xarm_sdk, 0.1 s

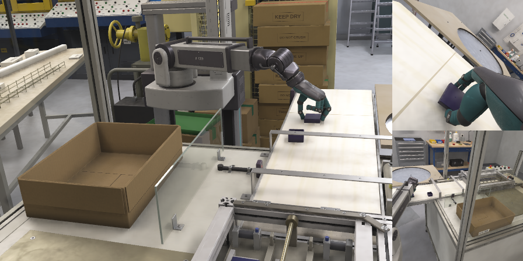R 291 600 17, 0 0 -100, 0 100 0, 52, tips 15 11 122, 24 78 123, 6 79 122, -9 31 78, -18 32 70. Camera 1824 722 574, -88 -32 -36, -32 95 -7
arm.set_servo_cartesian([291.2, 599.9, 17.4, -180.0, 0.0, -179.8])
arm.set_gripper_position(477)
arm.move_thumb(15.3, 11.2, 122.4)
arm.move_index(23.7, 78.3, 123.2)
arm.move_middle(6.1, 78.6, 122.3)
arm.move_ring(-8.8, 31.2, 78.4)
arm.move_little(-18.4, 32.2, 70.3)

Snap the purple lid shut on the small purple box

arm.set_servo_cartesian([291.6, 599.8, 19.6, -180.0, 0.0, -179.8])
arm.set_gripper_position(454)
arm.move_thumb(15.3, 14.3, 121.9)
arm.move_index(23.7, 76.2, 123.2)
arm.move_middle(6.1, 78.8, 122.9)
arm.move_ring(-8.9, 30.9, 78.2)
arm.move_little(-17.7, 32.4, 70.6)
